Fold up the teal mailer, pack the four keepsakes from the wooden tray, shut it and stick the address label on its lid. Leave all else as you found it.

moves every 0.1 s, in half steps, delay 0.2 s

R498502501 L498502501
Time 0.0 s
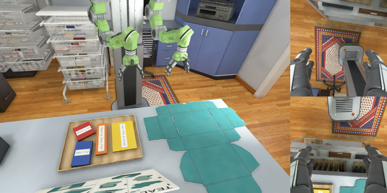C541 R486628445500600500595500530126t518426647i518574647m482574647r482426647e441593503 L564629467500600500404500471126t518574647i518426647m482426647r482574647e533588534

hold
R495504497498498501500
R489504489495494504500
R481506482492492509500
R472508474489488511500
R466508466487484516500
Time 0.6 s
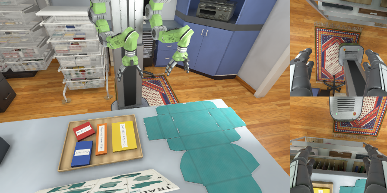C541 R485629444499600499595501532126t518426647i518574647m482574647r482426647e441593503 L564629466500600500404500471126t518574647i518426647m482426647r482574647e533588534

R458508457485478520500
R450506450481474525500
R443504443479472529500
R435498437480468533500
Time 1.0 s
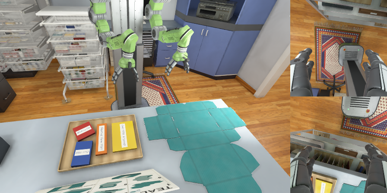C541 R477630435487598488588517544126t518426647i518574647m482574647r482426647e441593502 L564629466500600500404500471126t518574647i518426647m482426647r482574647e533588534

R431492432480464539500
R428484427480462546500
R425476424482458552500
R424468423485454558500
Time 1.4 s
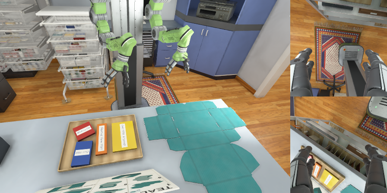C541 R463629421469590470568543559126t518426647i518574647m482574647r482426647e441594502 L564629466500600500404500471126t518574647i518426647m482426647r482574647e533588534

R423458421485452565500
R427448420488452573500
R437440423493452579500
R448432424497450584500
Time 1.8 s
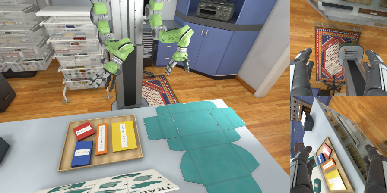C541 R447621404448569449523569569126t518426647i518574647m482574647r482426647e441595502 L564629466500600500404500471126t518574647i518426647m482426647r482574647e533588534

R459426425500450591500e497512500
R474426429504452599500e497516500 Le502498499
R490426432509454605500e499514498 Le500494500
R508430435513456610500
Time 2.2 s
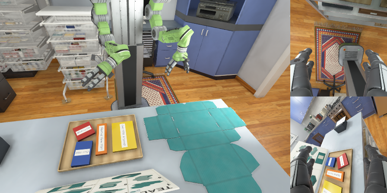C541 R436606388438534429457562566126t518426647i518574647m482574647r482426647e441596501 L564629466500600500404500471126t518574647i518426647m482426647r482574647e533588534

R524442440515458616500
R544456445517458622500
R559474451519460625500
R571496457520462626500
